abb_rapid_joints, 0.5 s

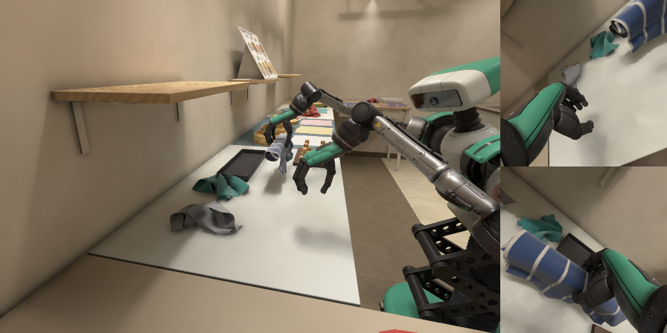R joints 120 22 -74 72 63 -85 47, 714 -66 142, 2 0 -100, 100 0 2, 45, tips 15 15 125, 21 75 125, 4 75 125, -12 75 122, -28 71 110. L joints 104 70 -57 117 73 -88 44, 561 267 114, 0 0 -100, -100 0 0, 32, tips 15 -23 124, 21 -70 125, 4 -70 125, -13 -70 121, -28 -73 109. Torso joints 80. Base. Camera 552 956 406, 24 -91 -33, -97 -26 0
T_ROB_R: MoveAbsJ [120.4,22.0,-74.5,72.2,62.9,-84.9,47.5], vmax, fine, tool0;
T_ROB_R: g_MoveTo 45.2;
T_ROB_R: Set_thumb [15.2,14.6,124.6];
T_ROB_R: Set_index [20.8,74.9,125.3];
T_ROB_R: Set_middle [3.8,74.9,124.9];
T_ROB_R: Set_ring [-12.4,74.6,121.7];
T_ROB_R: Set_little [-27.9,70.6,109.5];
T_ROB_L: MoveAbsJ [104.0,69.8,-56.7,117.3,73.2,-88.0,43.6], vmax, fine, tool0;
T_ROB_L: g_MoveTo 31.7;
T_ROB_L: Set_thumb [15.2,-23.4,124.2];
T_ROB_L: Set_index [21.0,-70.0,125.4];
T_ROB_L: Set_middle [3.9,-70.3,125.2];
T_ROB_L: Set_ring [-12.7,-70.2,121.4];
T_ROB_L: Set_little [-27.7,-72.7,109.3];
Set_torso [80.0];
Set_base [0.0,0.0,0.0];

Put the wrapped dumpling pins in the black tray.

T_ROB_R: MoveAbsJ [120.7,26.0,-74.4,67.2,63.9,-80.0,39.5], vmax, fine, tool0;
T_ROB_R: g_MoveTo 30.4;
T_ROB_R: Set_thumb [15.2,27.8,123.2];
T_ROB_R: Set_index [20.7,68.7,124.5];
T_ROB_R: Set_middle [3.9,70.8,123.9];
T_ROB_R: Set_ring [-12.4,73.2,121.6];
T_ROB_R: Set_little [-27.9,70.5,109.5];
T_ROB_L: MoveAbsJ [104.1,69.8,-56.7,117.3,73.2,-88.1,43.6], vmax, fine, tool0;
T_ROB_L: g_MoveTo 32.0;
T_ROB_L: Set_thumb [15.0,-23.0,124.0];
T_ROB_L: Set_index [21.3,-69.6,125.5];
T_ROB_L: Set_middle [3.9,-70.7,125.5];
T_ROB_L: Set_ring [-12.7,-70.3,121.4];
T_ROB_L: Set_little [-27.5,-71.8,109.3];
